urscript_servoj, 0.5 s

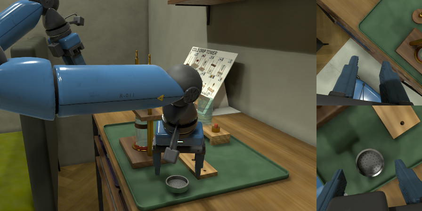R joints -8 24 63 18 -77 -62, 599 -79 66, 13 32 -94, 92 -39 0, 80. L joints 6 -8 134 -10 -104 -159, 422 289 238, 35 21 -91, 52 -86 0, 36. Torso joints 844. Base. Camera 372 -579 378, 32 90 -29, 94 -34 0
servoj([-0.1340, 0.4132, 1.1001, 0.3078, -1.3458, -1.0844]) # right
rq_move(37) # right
servoj([0.0999, -0.1356, 2.3395, -0.1813, -1.8181, -2.7762]) # left
rq_move(158) # left
set_torso([0.844])
set_base([0.000, 0.000, 0.0000])

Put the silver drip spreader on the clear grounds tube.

servoj([-0.1582, 0.4758, 0.8860, 0.3188, -1.1940, -1.1099]) # right
set_base([0.000, 0.000, 0.0002])
